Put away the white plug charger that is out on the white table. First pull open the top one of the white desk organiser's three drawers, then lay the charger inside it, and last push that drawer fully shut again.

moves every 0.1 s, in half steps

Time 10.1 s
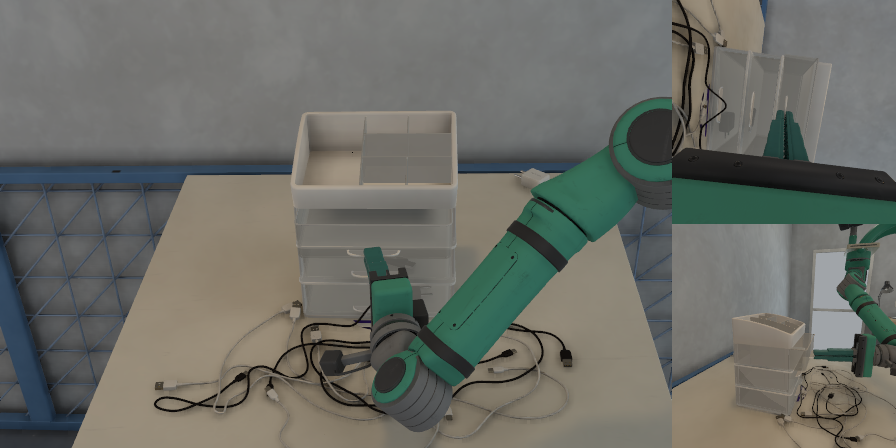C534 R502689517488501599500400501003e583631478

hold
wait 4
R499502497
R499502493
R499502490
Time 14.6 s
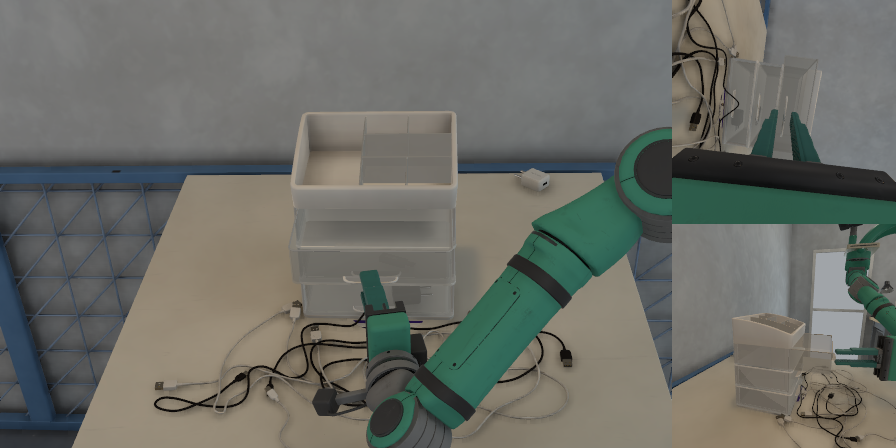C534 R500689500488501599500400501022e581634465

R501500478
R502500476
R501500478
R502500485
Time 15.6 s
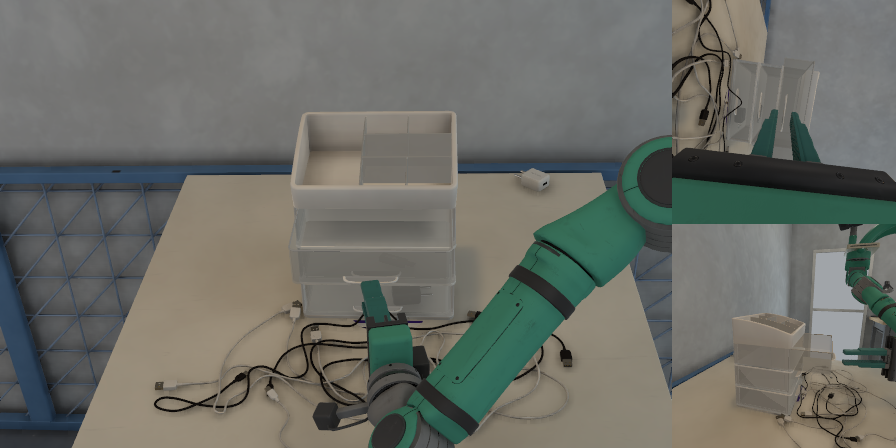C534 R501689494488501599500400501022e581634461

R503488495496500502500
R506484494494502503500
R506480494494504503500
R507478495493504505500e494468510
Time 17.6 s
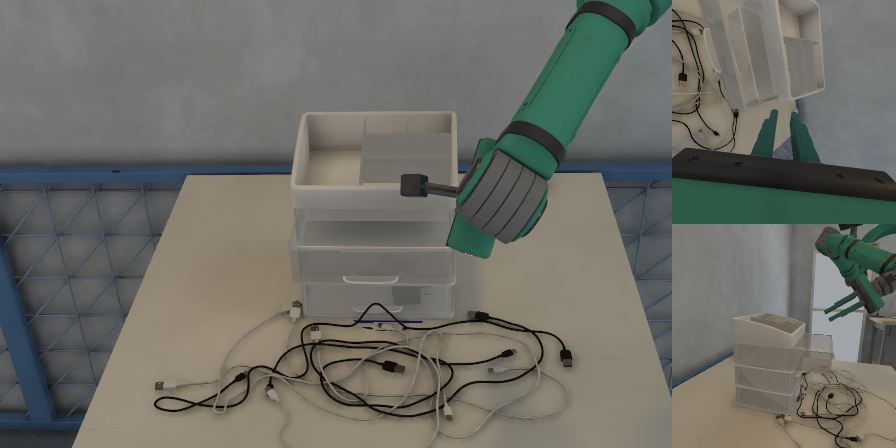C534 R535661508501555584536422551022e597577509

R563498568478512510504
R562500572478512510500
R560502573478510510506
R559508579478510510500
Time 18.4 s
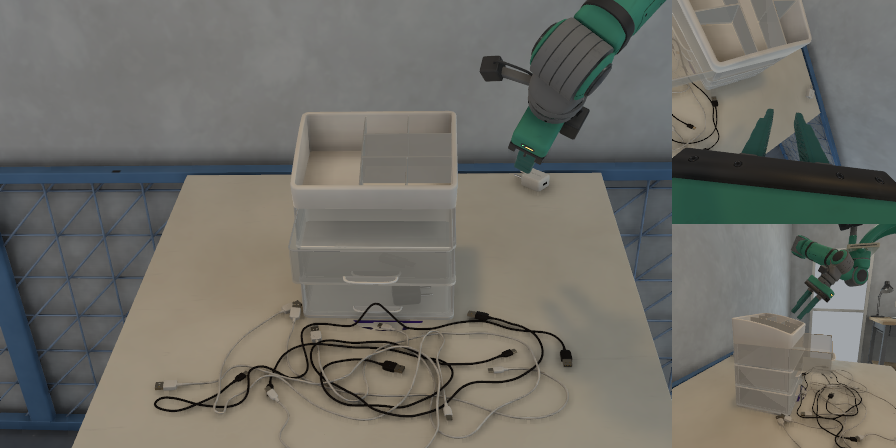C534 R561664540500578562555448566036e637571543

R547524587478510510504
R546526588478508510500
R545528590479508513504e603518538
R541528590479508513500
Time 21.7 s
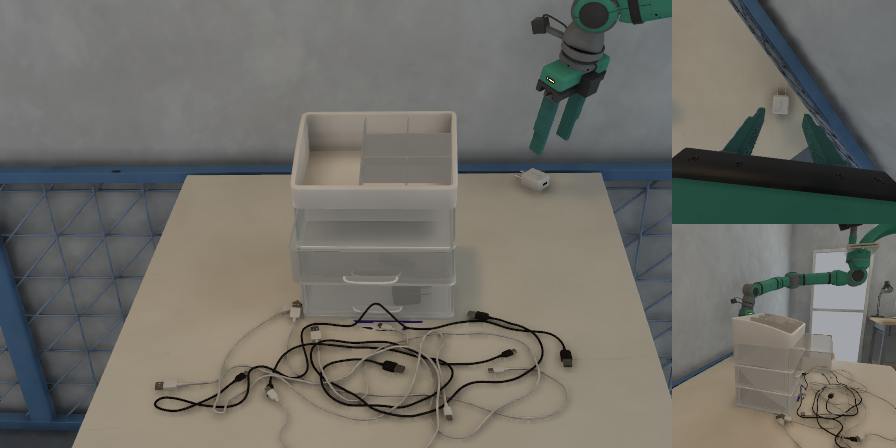C534 R584704618484597519576500565065e677611560

hold
R500504500
R497508501500498500497
R496516502500496500500
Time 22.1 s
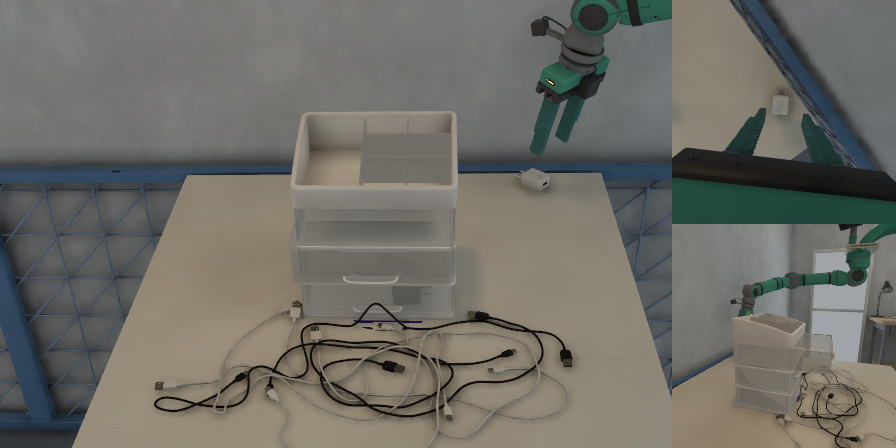C534 R584705619484597518575500566062e677612560

R495522502500496500500
R493528501500494500500
R491530500500494500500
R494532503500494500500
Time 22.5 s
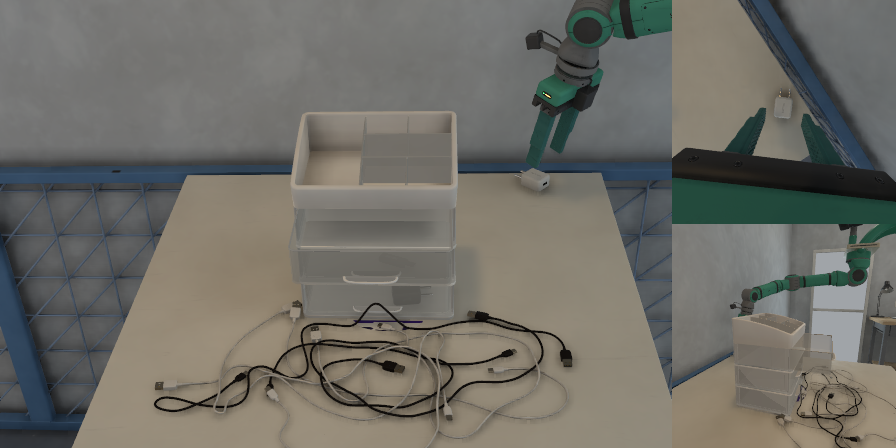C534 R582712618484597517573500569062e674616559

R494530503500494500500
R494530506
R494532506502498501497
R494530506
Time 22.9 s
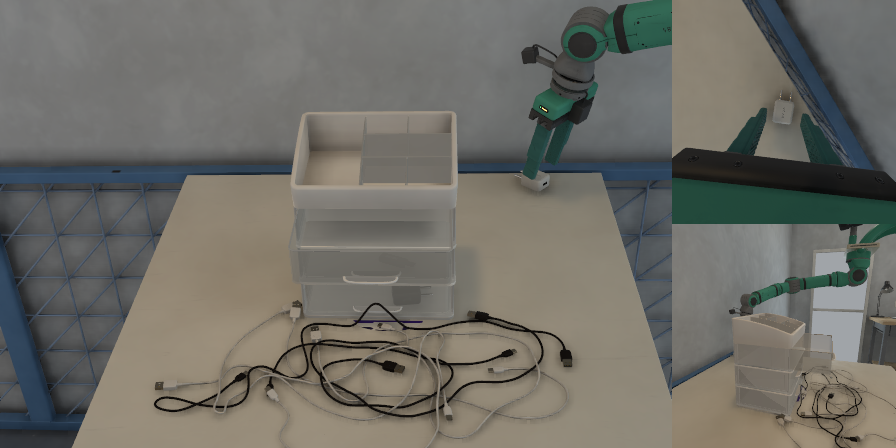C534 R581718620483597517571500571059e671620559

R494526503
R493520501
R497512501
hold
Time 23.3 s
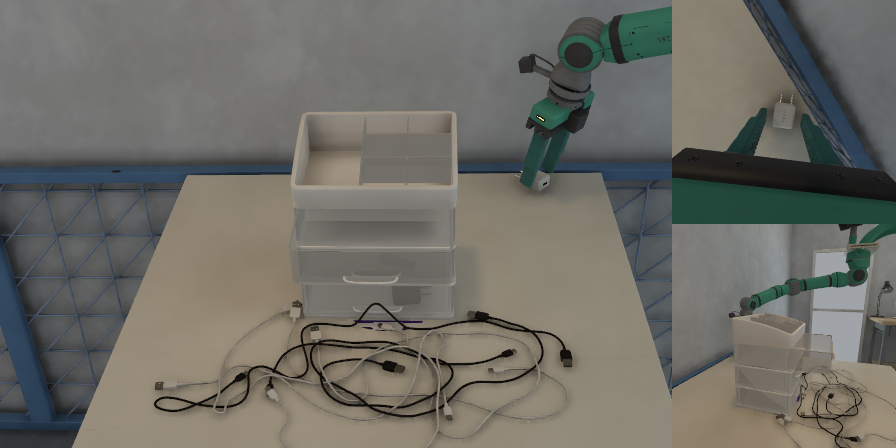C534 R580722620483597517571500571059e669623558

hold
hold
R499502502
R499504502
R499508502
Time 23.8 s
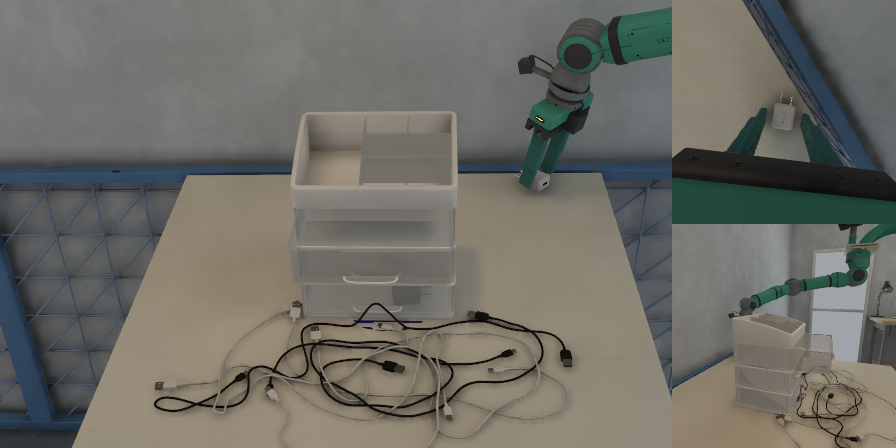C534 R580723621483597517571500571059e669624558

R500510500
R500510500
R499508502
R497506501
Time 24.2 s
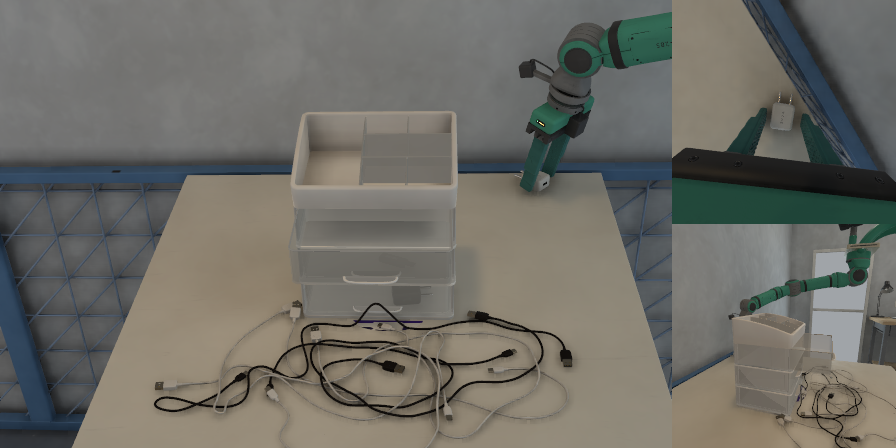C534 R580725621483597517571500571059e668625557

R497504498
hold
hold
R500498500
hold
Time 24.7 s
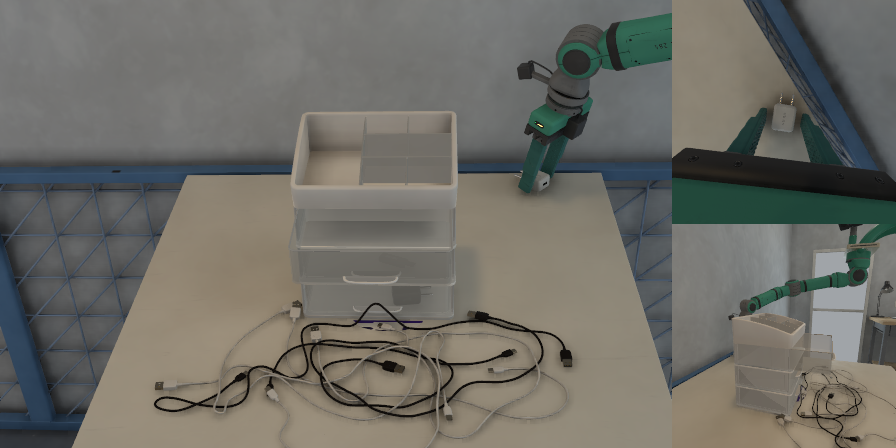C534 R580725621483597518571500571059e668625557

R502500501
R502498501
hold
hold
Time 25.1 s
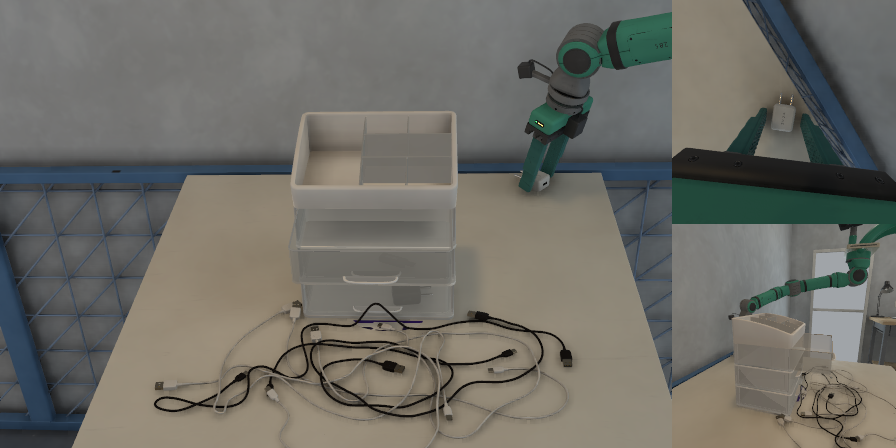C534 R580725621483597518571500571059e668625557

hold
R500500500500500500460
R500500500500500500460
R498500499500500500460
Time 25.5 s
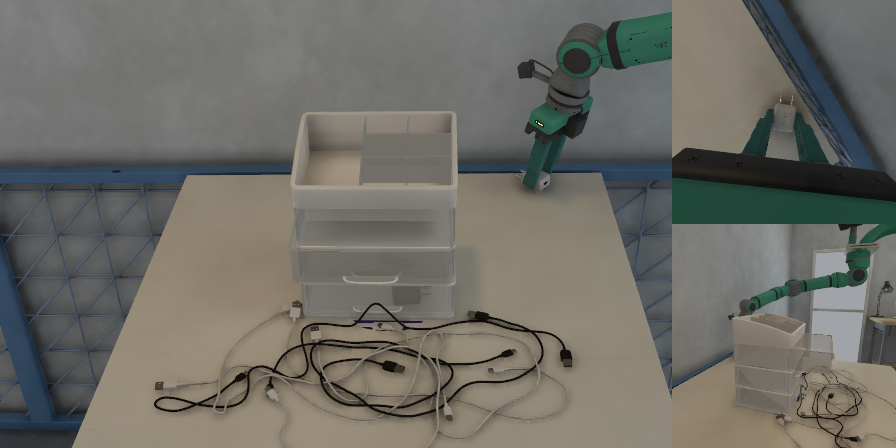C534 R580725621483597517571500571035e668625557

R500500500500500500490
R500500500500500500490
R502500501500500500490
R502500501
hold
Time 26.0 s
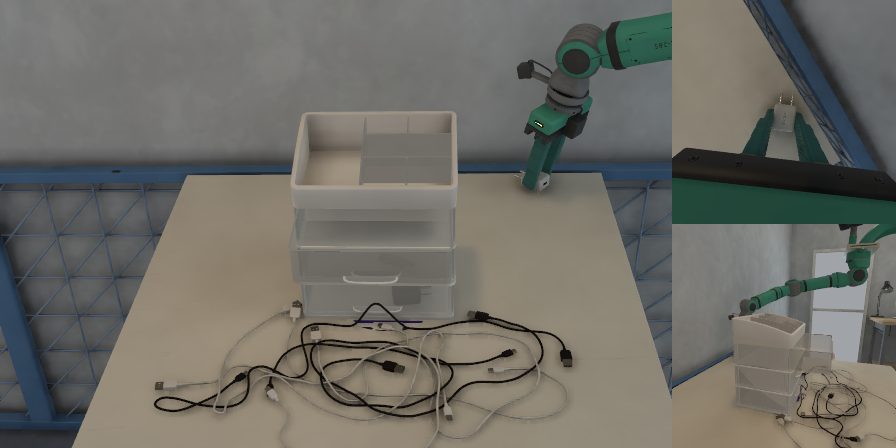C534 R580725621483597518571500571035e668625557

hold
hold
hold
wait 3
R498502496
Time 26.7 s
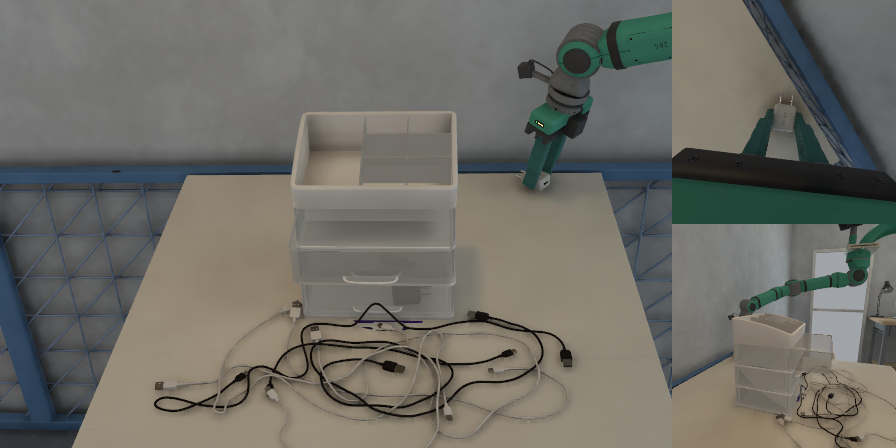C534 R580725621483597518571500571035e668625557

hold
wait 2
R500498500
R500494500
R501488498
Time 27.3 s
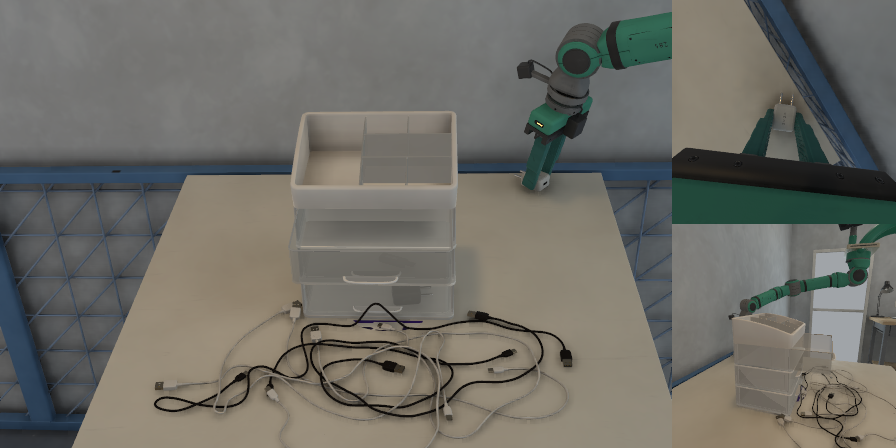C534 R579725621483597518571500571035e668625557

R502482497
R505474496
R506468494
R507460492
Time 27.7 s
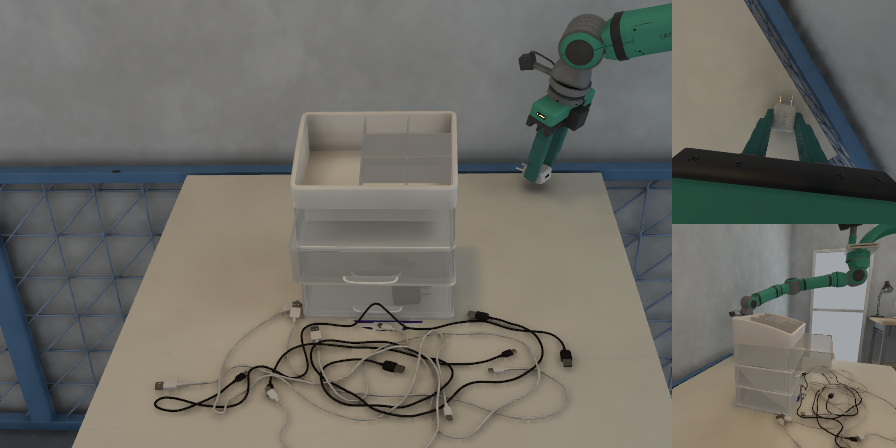C534 R580719620483597518571499571035e671621558

R506454490498502499500
R505446487498502499500
R506440485500504500500
R502434480500506500500
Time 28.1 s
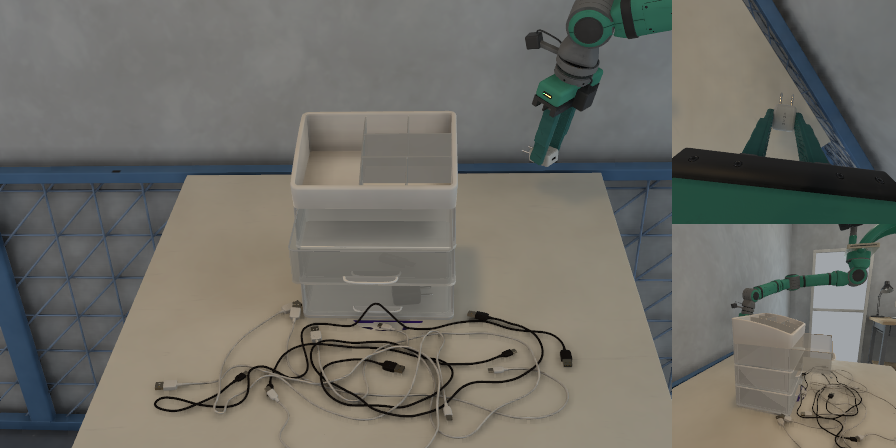C534 R582708617483597518572499569035e676614560

R497430473498506499500
R495424468497508501500
R493424464498510499500
R489426459500510500500
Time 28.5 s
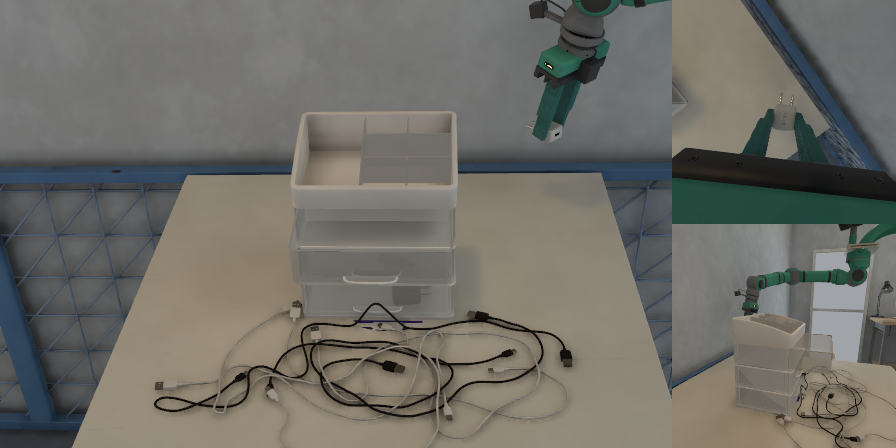C534 R581692610484597519576500565035e679603560

R484428454500512500500
R483430453498514499500
R476432449498514499500
R471434442498514499500
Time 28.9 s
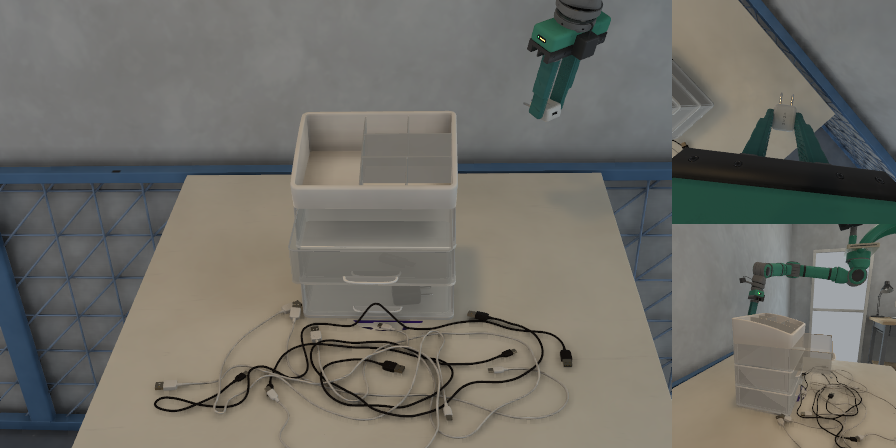C534 R576677600486597520582500557035e678592560

R468438436500516500500
R463444431500516500500
R460446429498514499500
R452450427498514499500
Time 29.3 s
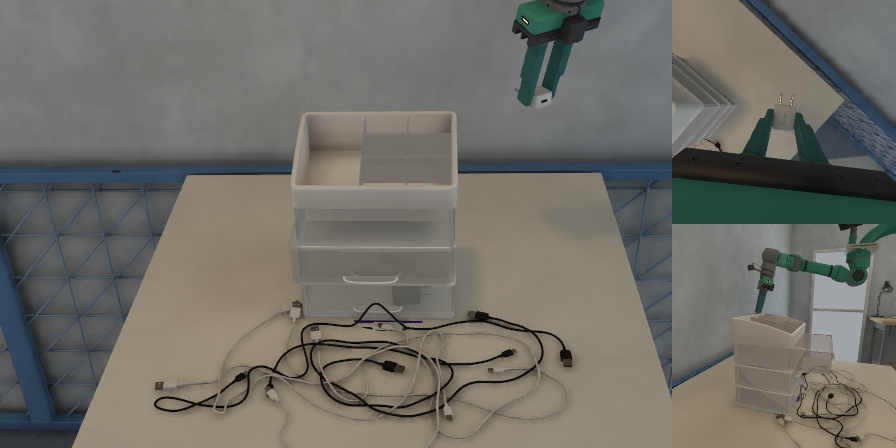C534 R568664585489597522588500547035e672583557

R451456424500516500500
R448462422500516500500
R444464420498514499500
R439468417498514499500
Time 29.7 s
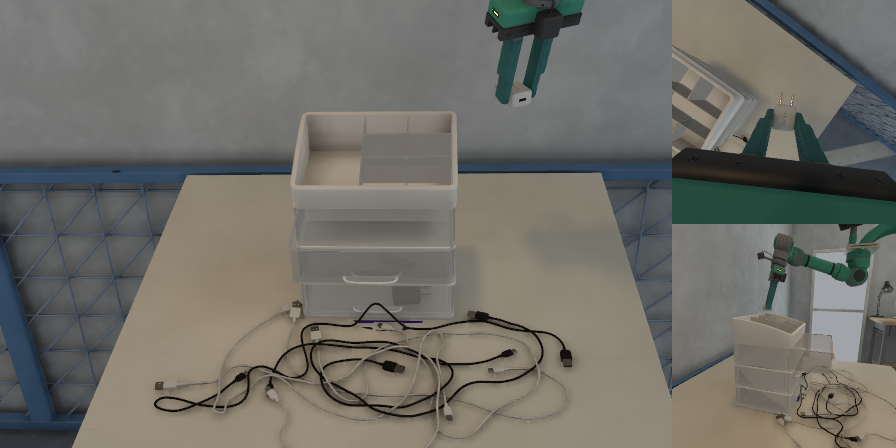C534 R557656568492597523593500537035e660576553

R439472417500514500500
R439476417500514500500
R438480419500514500500
R435488420500516500500
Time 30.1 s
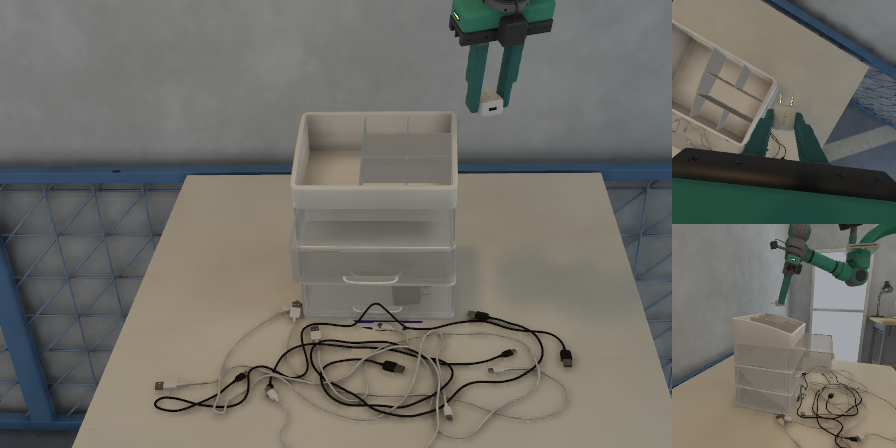C534 R543650550494597523597499526035e643572547

R433492423499516502500
R432494425501514503500
R434496430502514501500
R434502435500514500500
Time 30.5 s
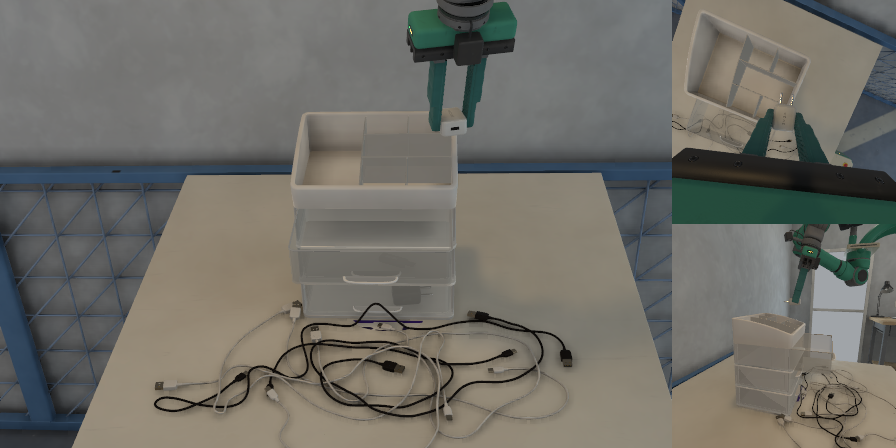C534 R529649534497597524599500515035e626573537

R436506438500514500500
R443510442500514500500
R446514449502514501500
R448518454502514501500
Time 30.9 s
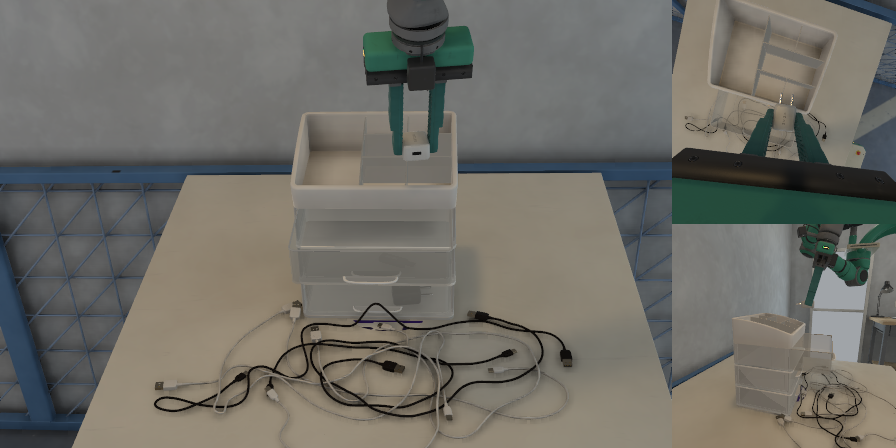C534 R516651522500597524600499504035e611576526

R450520458501512503500
R459522467499510502500
R466522474500508500500
R475526479502506501500
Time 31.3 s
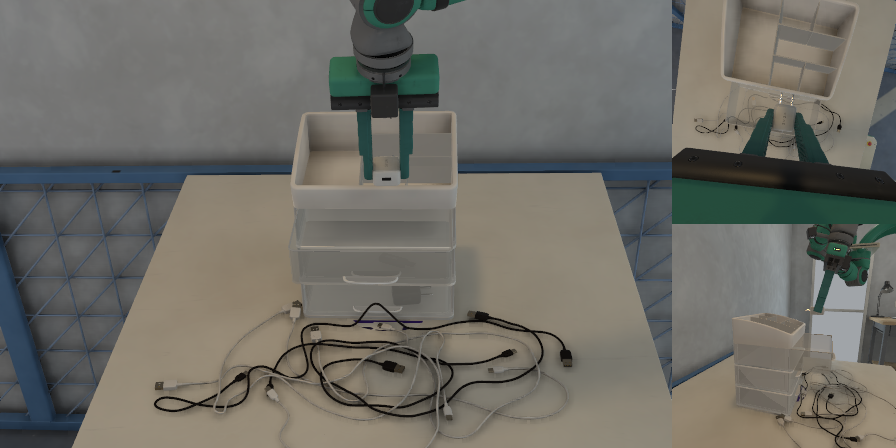C534 R506656515502597524600499496035e601581516

R481526485502506501500
R484524491
R490524494500504500500
R494522499
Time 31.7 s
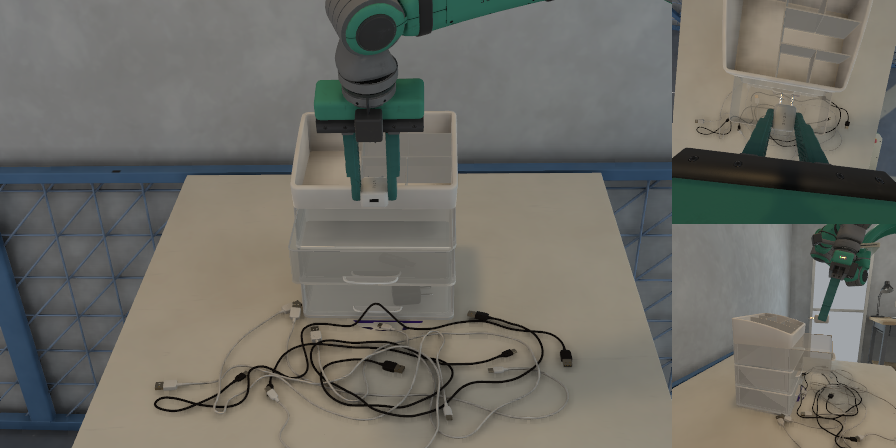C534 R503662511502597524600499492035e597585512

R496518502
R500514504
R501512503
R500508500
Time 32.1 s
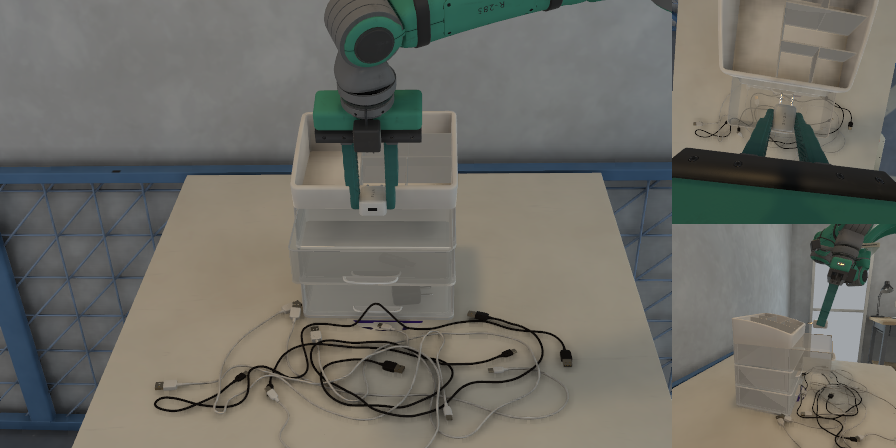C534 R502665512502597524600500492035e596587512

R500506496
hold
hold
R500498500
hold
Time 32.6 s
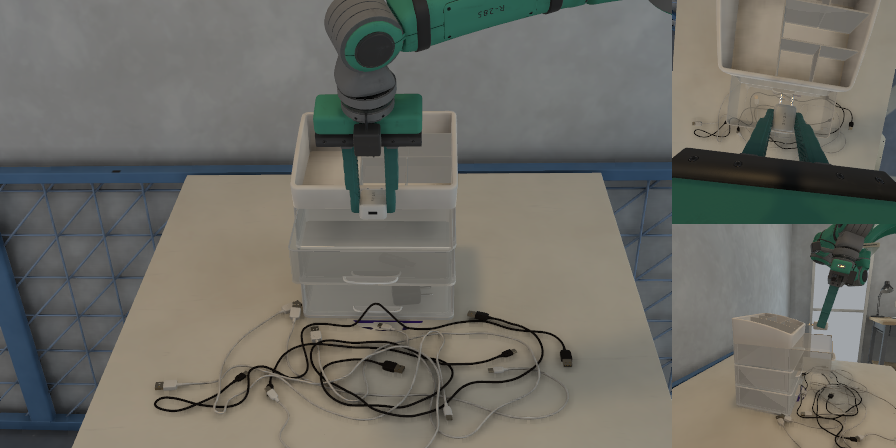C534 R502666512502597524600500492035e596588512

hold
R500500500
R501500503
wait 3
R502502501
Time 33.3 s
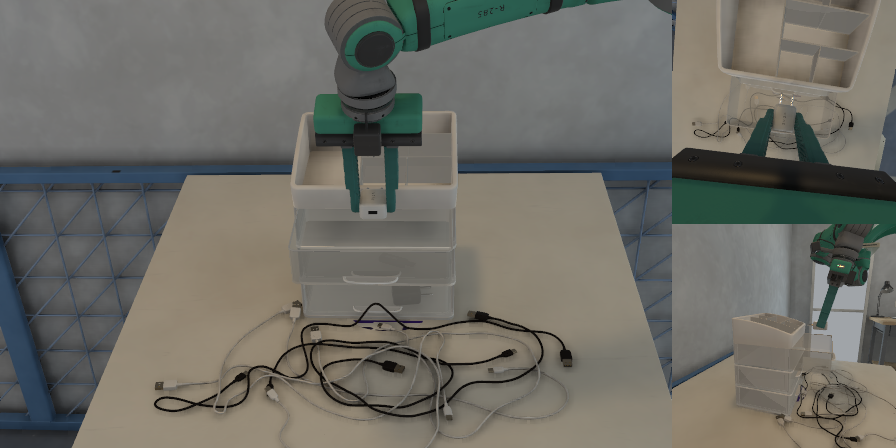C534 R502666512502597524600500492035e596588512

R502508501
R501516503
R500522504
R500526504
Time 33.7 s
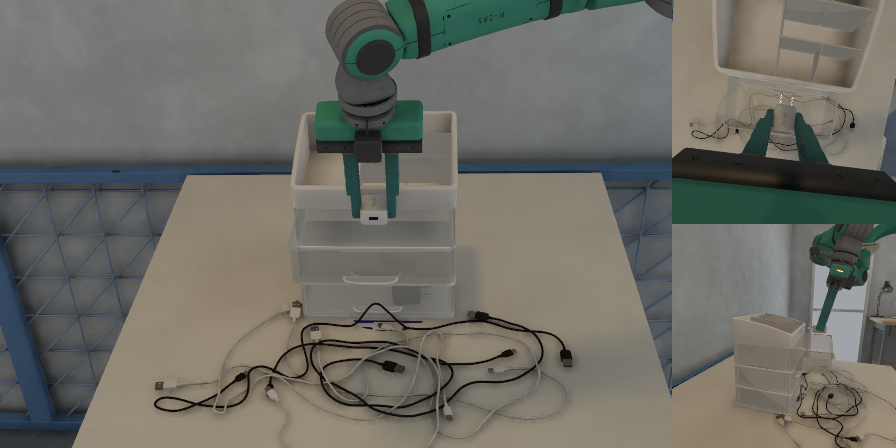C534 R502669513502597524600500492035e596590512

R500530504
R501532507
R501530510
R501528510
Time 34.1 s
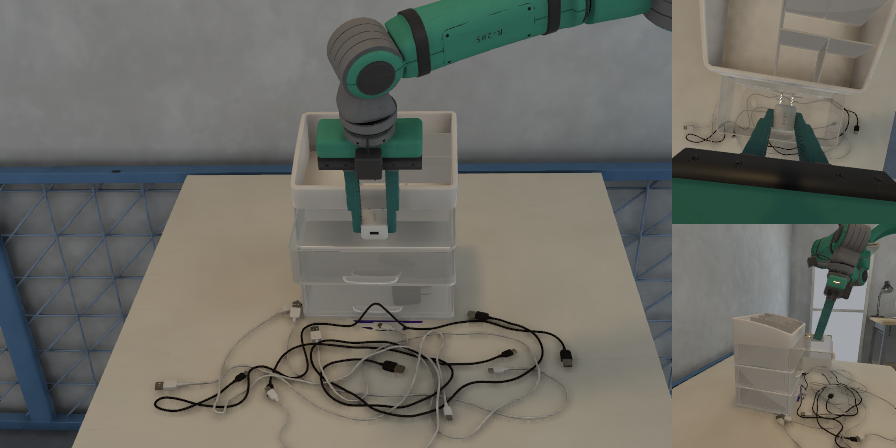C534 R502676514503597524600499492035e596593513

R499530506
R500532504
R500530504
R500526504
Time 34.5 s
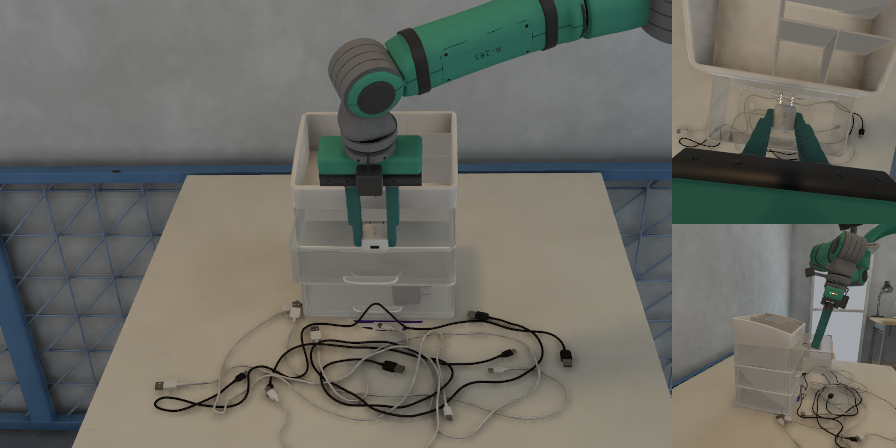C534 R502683515502597524600500492035e596597513

R500524504
R501516503
R499510502
hold
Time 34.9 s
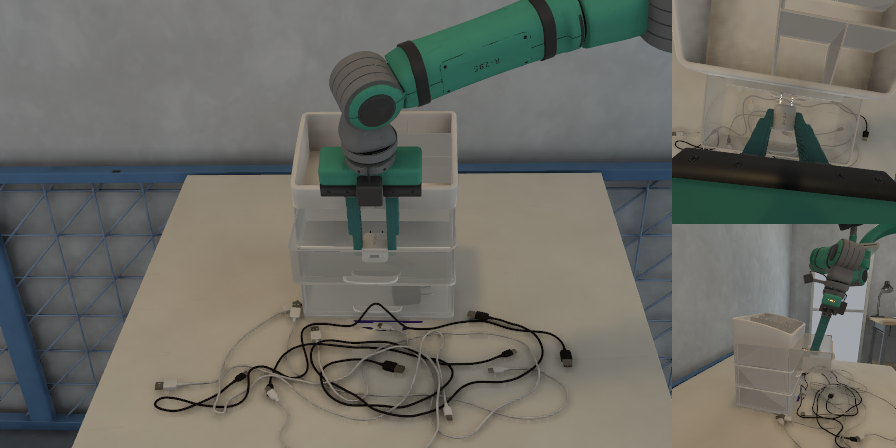C534 R502687516502597524600500492035e595599513

hold
hold
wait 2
R500502500
R500504500
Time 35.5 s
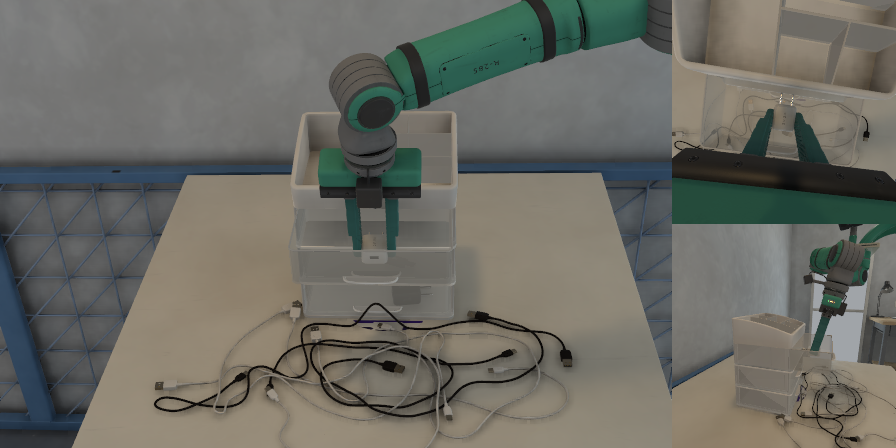C534 R502687516502597524600500492035e595600513

R500506500
R502504501
R502504501
R500504500
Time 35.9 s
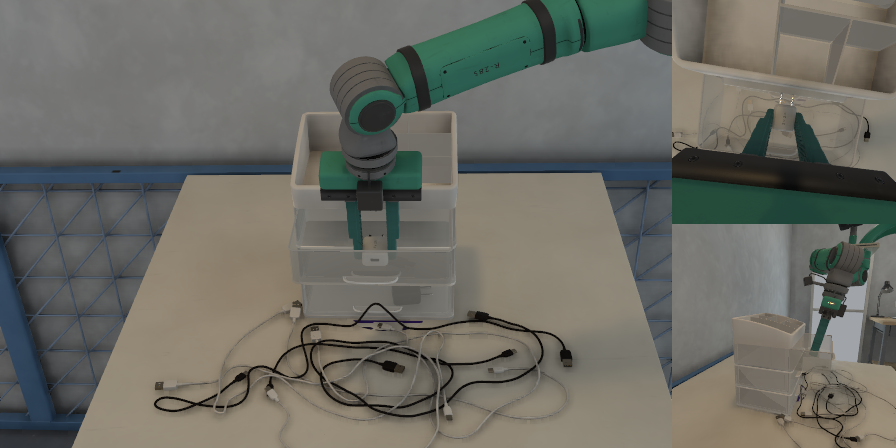C534 R502688516502597524600500492035e595600513

R500504500
R499504502
R499504502
R500506500
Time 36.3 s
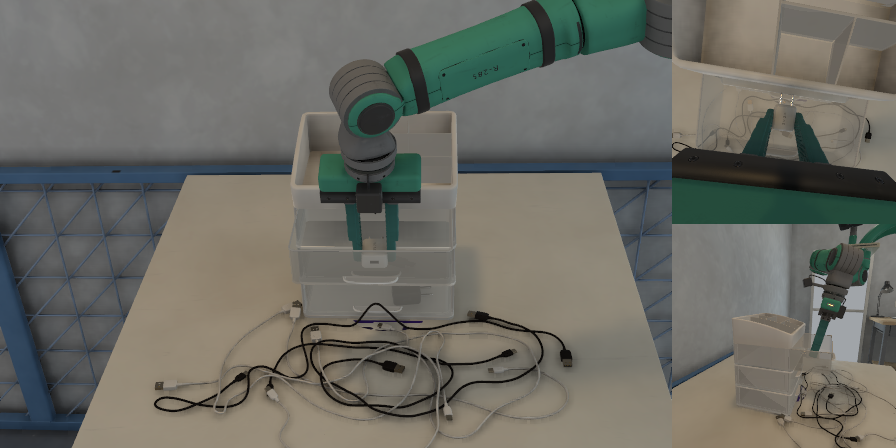C534 R502689516502597524600500492035e595601513

hold
R500500500
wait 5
R500500500498500499521
hold
hold
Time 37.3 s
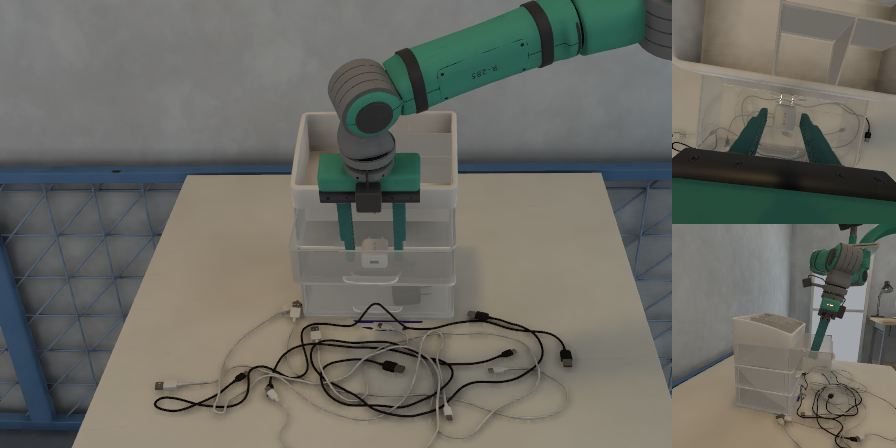C534 R502689516503597524600499492056e595601512

hold
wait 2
R501494498
R501488498
R499478497499500502500
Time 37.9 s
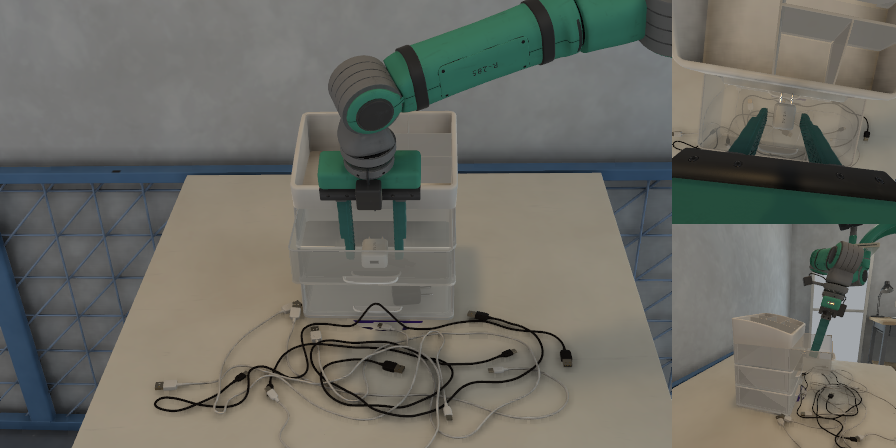C534 R502688516503597524600499492056e595600512

R499468497
R499458493
R500454488
R499450486
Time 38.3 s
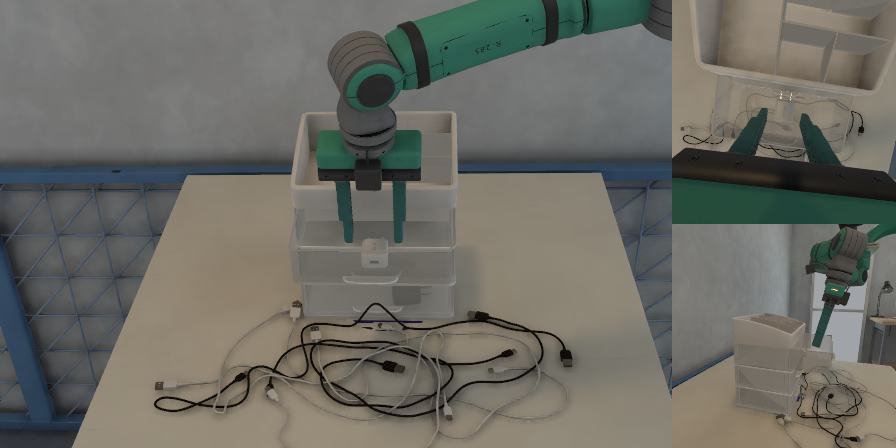C534 R502679514502597523600500492056e596596513

R496448486
R498454483
R498460478
R499466474
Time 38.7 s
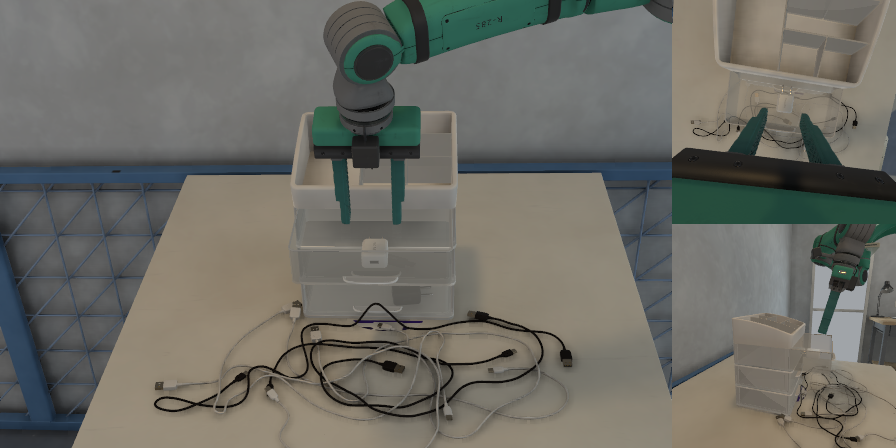C534 R501669510502597523600500492056e596590512

R498474471500500500489
R499482469
R498488471
R498494483
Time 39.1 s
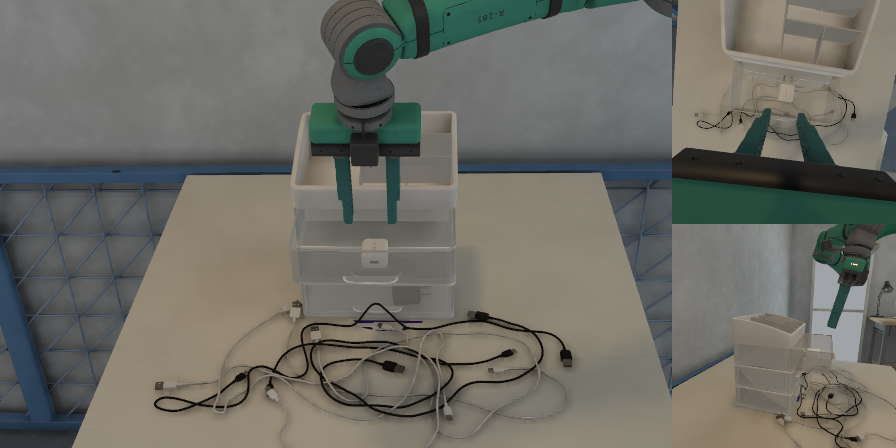C534 R501665504502597523600500492045e595588509

R498498495
hold
hold
R501500487500500500489
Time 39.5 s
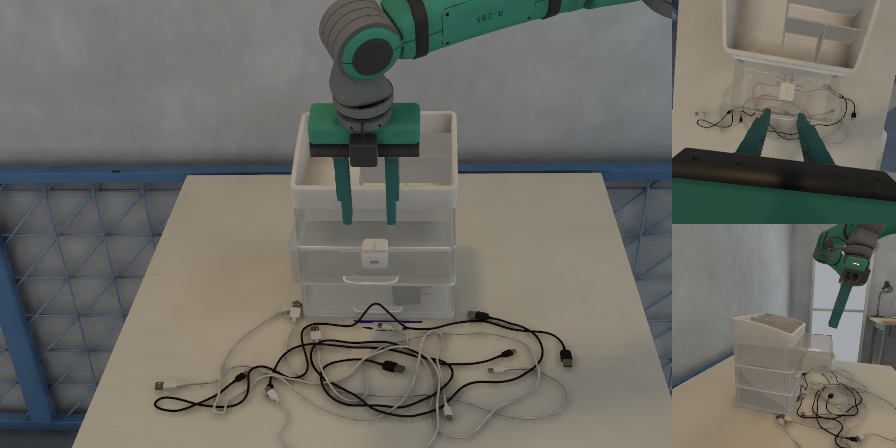C534 R501665504502597523600500492045e594588509

R499500474500500500477
R497504469
R497510473501500498466
R496516475
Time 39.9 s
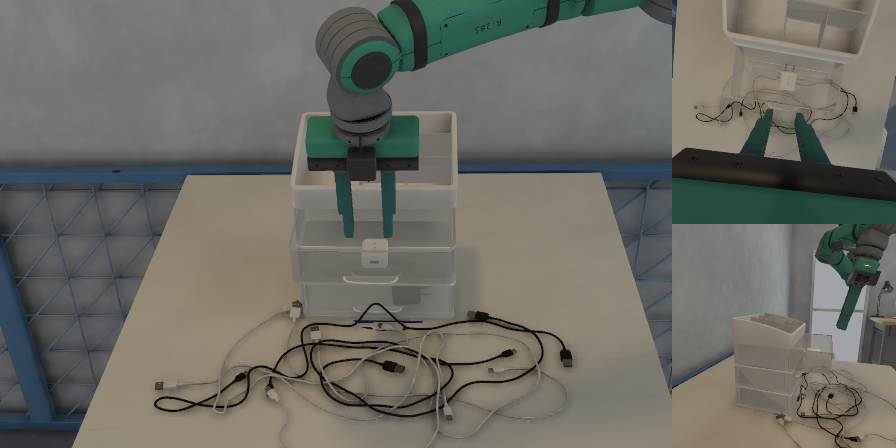C534 R500667497503597524600499492022e592588506

R496522475500500500462
R497528477
R499534481
R499540486
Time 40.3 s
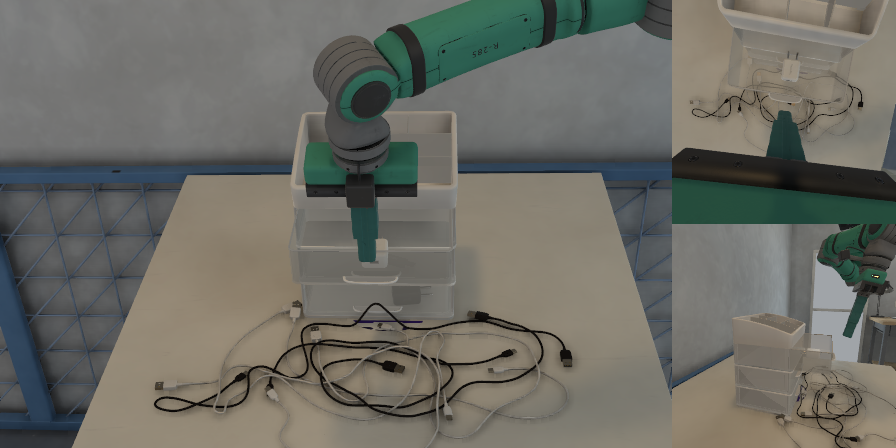C534 R500674493502597524600499492000e591591504

R500544488
R498546492
R498548496
R500546504
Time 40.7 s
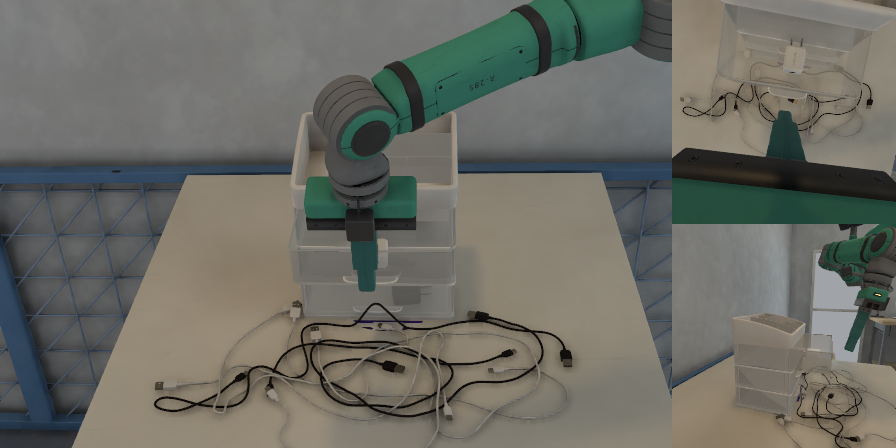C534 R499684491503597524600499492000e589597502

R503538506
R503532506
R502524505
R501516503
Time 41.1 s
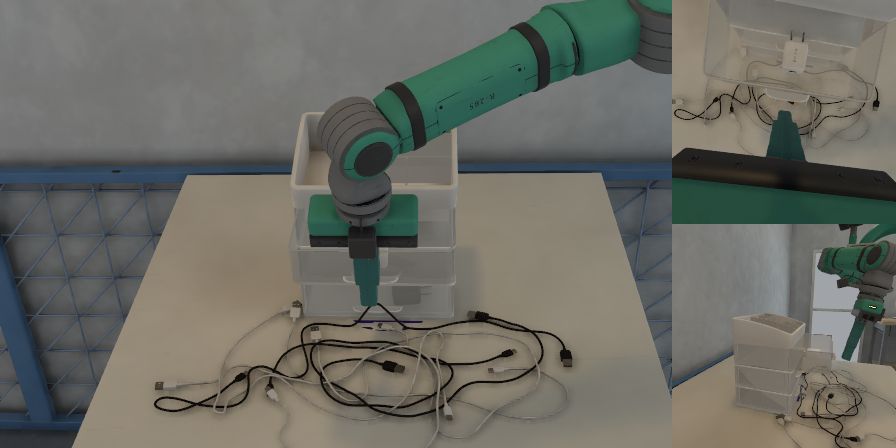C534 R499690492502597524600499492000e589601503

R501510503
R500504500
hold
hold
R500500500
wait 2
R500500504
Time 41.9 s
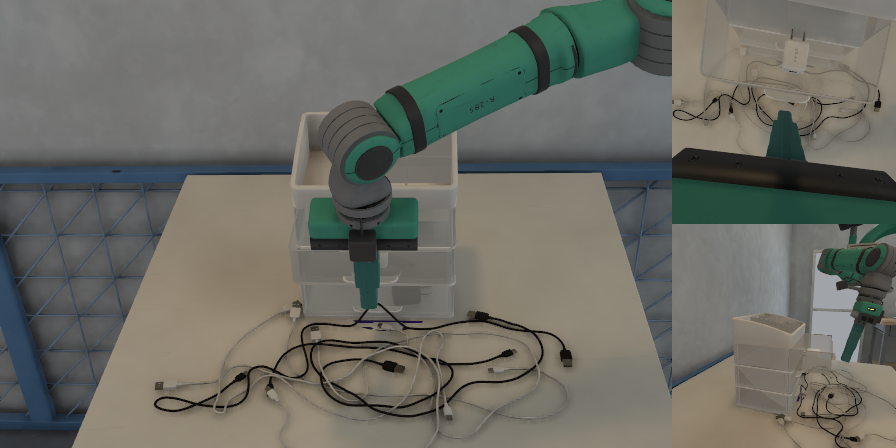C534 R499691492502597524600500492000e589602503

R501498507
R502498513
R503498515
R502500517
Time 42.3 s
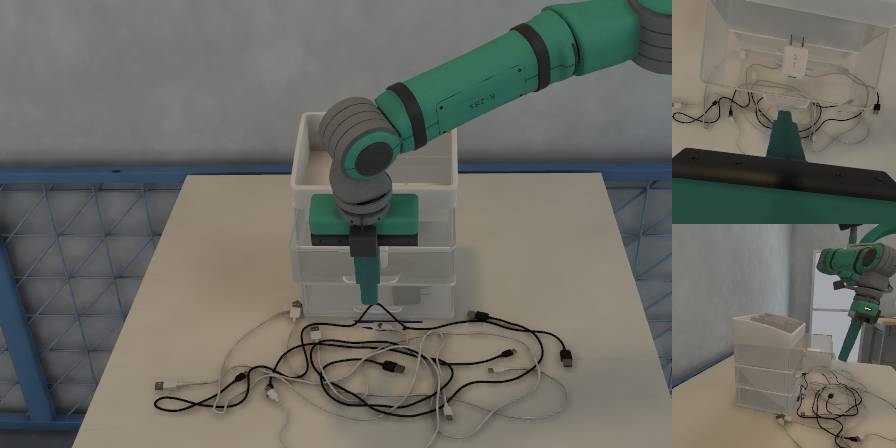C534 R500691495502597524600500492000e590601504

R502500517
R503500520
R502500522
R501500519
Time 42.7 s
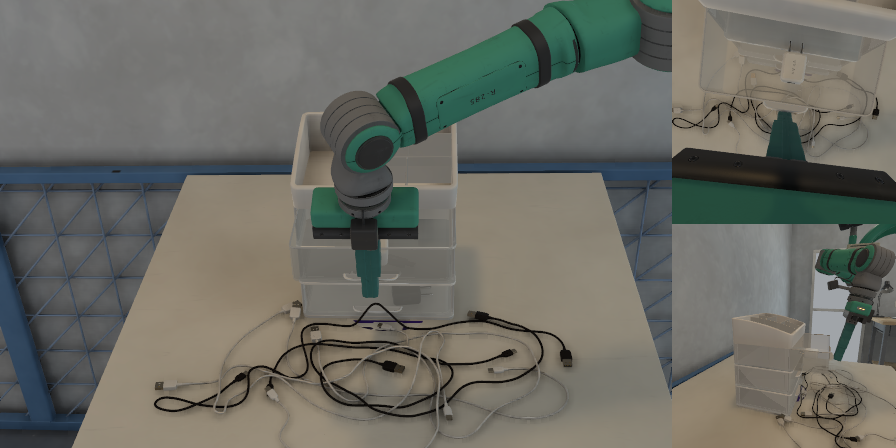C534 R500691499502597524600500492000e591602506

R501500519
R501500519
R501500519
R502500517
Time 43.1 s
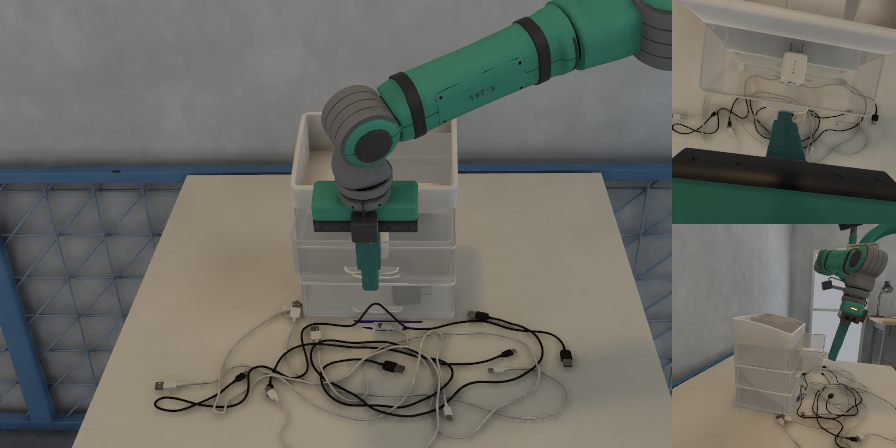C534 R500691503502597524600500492000e592602507

R500500512
hold
R500498500
hold
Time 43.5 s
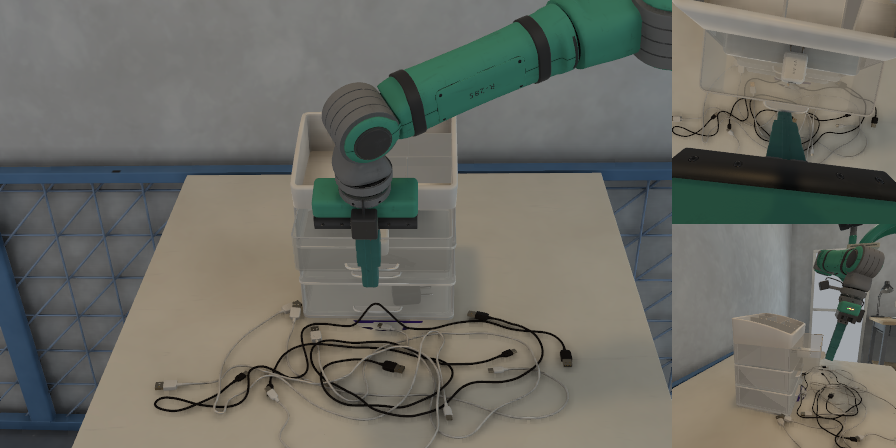C534 R500691504502597524600500492000e592602508

hold
hold
R501500507
R502500517
